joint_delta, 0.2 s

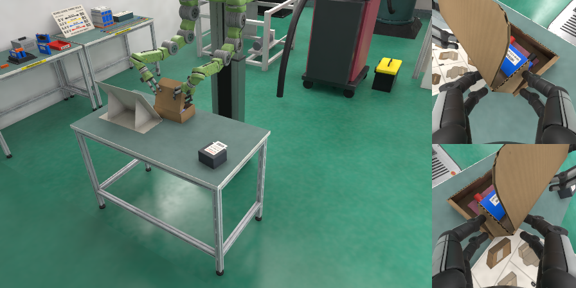R joints 6 20 45 34 82 -125 -7, 612 -99 168, 0 61 -79, 62 62 48, 60, tips 18 -38 147, 18 38 147, -18 38 147, -18 -38 147. L joints 6 16 51 31 81 -123 -7, 606 96 169, 1 -61 -79, -63 61 -48, 60, tips 18 38 147, 18 -38 146, -18 -38 147, -18 38 146. Torso joints 769. Base. Camera 2087 1402 1182, -67 -47 -58, -56 83 -3

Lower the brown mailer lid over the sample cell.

R497444504549499500422499t500500500i500500500m500499499r500500500 L498444504549499504422499t500500500i500501500m500500500r500499500 B500500500
